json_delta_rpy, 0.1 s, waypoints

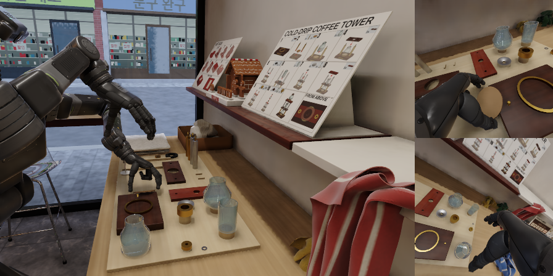R 432 -65 1090, 0 0 -100, 100 0 0, 96, tips 15 -12 123, 21 106 124, 4 106 125, -13 107 122, -28 104 102. L 401 197 807, 12 -42 -90, -96 -29 1, 88, tips 15 4 124, 24 -98 125, 6 -98 125, -10 -41 66, -22 -39 60. Base. Camera 642 -770 1281, 0 96 -27, 100 1 2

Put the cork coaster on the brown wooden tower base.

{"right": {"position": {"x": -0.6, "y": 0.5, "z": 0.4}, "rotation": {"roll": 0.0, "pitch": 0.0, "yaw": -0.1}}, "left": {"position": {"x": 0.9, "y": -1.2, "z": -4.2}, "rotation": {"roll": 0.6, "pitch": -0.6, "yaw": 0.0}, "thumb": {"thumb_x": 0.1, "thumb_y": -0.1, "thumb_z": 0.0}, "index": {"index_x": 0.0, "index_y": -0.1, "index_z": 0.0}, "ring": {"ring_x": 0.0, "ring_y": 0.0, "ring_z": 0.1}, "little": {"little_x": 0.3, "little_y": -0.2, "little_z": -1.2}}, "base": {"forward": -0.4, "left": 0.6, "turn_left": 0.0}}
